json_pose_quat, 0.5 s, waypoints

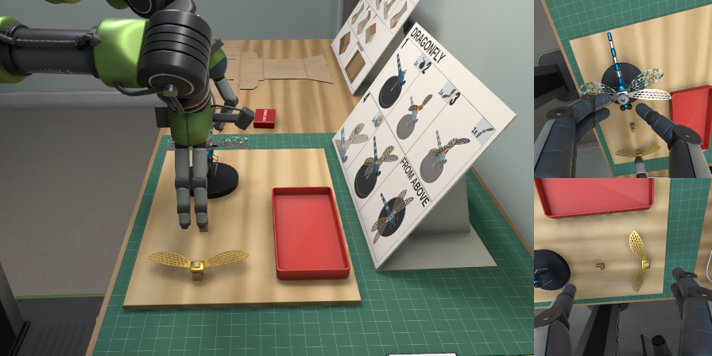R 491 -227 136, 0 0 -100, -1 -100 0, 126, tips 0 -75 146, 12 74 147, -12 74 147. L 490 -26 144, 0 0 -100, 95 -32 0, 34, tips 0 26 146, 12 -25 146, -12 -25 146. Base. Camera 569 -835 544, 3 84 -54, 100 -4 0
{"right": {"position": [0.491, -0.227, 0.136], "rotation": [0.001, -1.000, 0.004, 0.000], "gripper": 0.126, "thumb": [0.000, -0.075, 0.146], "index": [0.012, 0.074, 0.147], "middle": [-0.012, 0.074, 0.147]}, "left": {"position": [0.490, -0.026, 0.144], "rotation": [0.000, -0.812, -0.584, 0.000], "gripper": 0.034, "thumb": [0.000, 0.026, 0.146], "index": [0.012, -0.025, 0.146], "middle": [-0.012, -0.025, 0.146]}, "base": [0.000, 0.000, 0.000]}

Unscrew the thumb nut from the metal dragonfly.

{"left": {"position": [0.493, -0.027, 0.121], "gripper": 0.018, "thumb": [0.000, 0.014, 0.142], "index": [0.012, -0.016, 0.144], "middle": [-0.012, -0.016, 0.144]}}
